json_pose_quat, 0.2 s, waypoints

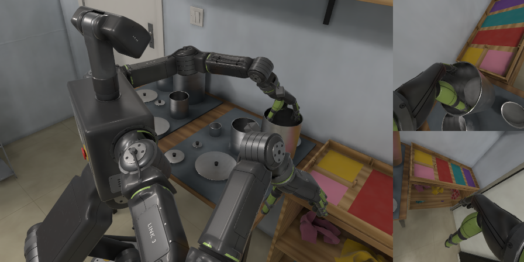R 312 -428 1070, 0 0 -100, 96 -29 0, 96, tips 15 -12 123, 21 106 124, 4 106 125, -13 107 122, -28 104 102. L 586 -86 1023, 0 0 -100, -98 19 0, 96, tips 16 4 125, 23 -111 122, 5 -104 127, -10 -40 66, -22 -39 60. Base. Camera -101 -727 1611, 39 71 -59, 89 -46 2
{"right": {"position": [0.312, -0.428, 1.070], "rotation": [0.002, -0.804, -0.594, 0.000], "gripper": 0.096, "thumb": [0.015, -0.012, 0.123], "index": [0.021, 0.106, 0.124], "middle": [0.004, 0.106, 0.125], "ring": [-0.013, 0.107, 0.122], "little": [-0.028, 0.104, 0.102]}, "left": {"position": [0.586, -0.086, 1.023], "rotation": [0.002, 0.636, -0.772, -0.002], "gripper": 0.096, "thumb": [0.016, 0.004, 0.125], "index": [0.023, -0.111, 0.122], "middle": [0.005, -0.104, 0.127], "ring": [-0.010, -0.040, 0.066], "little": [-0.022, -0.039, 0.060]}, "base": [0.000, 0.000, 0.000]}

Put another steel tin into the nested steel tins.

{"right": {"position": [0.311, -0.428, 1.070]}, "left": {"position": [0.586, -0.085, 1.072], "rotation": [-0.001, 0.647, -0.762, -0.002], "thumb": [0.018, 0.029, 0.116], "index": [0.024, -0.118, 0.119], "middle": [0.003, -0.119, 0.122], "little": [-0.021, -0.039, 0.060]}}
